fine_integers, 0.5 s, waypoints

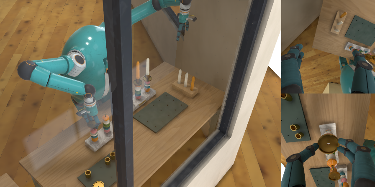R 233 -407 184, 0 0 -100, -93 37 0, 49, tips 0 -33 146, 12 33 146, -12 32 146. L 445 367 394, 0 0 -100, 0 -100 0, 126, tips 0 75 145, 12 -74 147, -12 -74 147. Base. Camera 963 -1331 1432, -32 67 -67, 90 44 1
23295,-40701,18386,17563,-26039,-42,4881,0,-3327,14553,1152,3342,14647,-1152,3187,14643,44512,36672,39418,31392,-2,-14,12610,0,7514,14544,1152,-7408,14653,-1151,-7408,14654,0,0,0

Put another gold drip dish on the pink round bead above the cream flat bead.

23207,-40521,17586,17572,-26036,-35,3475,0,-2447,14391,1152,2566,14497,-1152,2524,14539,44427,36690,39402,31392,-2,-13,12610,0,7514,14544,1152,-7408,14653,-1151,-7408,14653,6,1,-1
